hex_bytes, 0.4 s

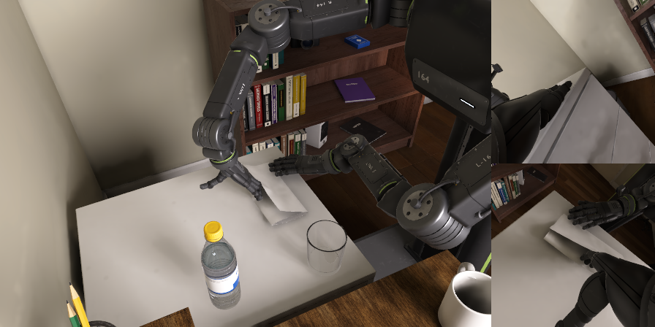R -91 690 690, -40 91 -9, 89 41 20, 81, tips 13 -32 89, 18 110 89, 3 111 91, -11 111 87, -26 105 69. L 99 754 793, -29 95 10, 90 30 -32, 25, tips 47 -87 62, 22 -121 81, 4 -129 85, -15 -122 82, -34 -103 71. Camera 1419, -5 65 76, 100 7 0

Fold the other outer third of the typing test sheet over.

7D76DA78F8008008000008008008008008008007FE7F77EC800800800800800800800800800800800800B38800800800800800800800800800800800800800800800
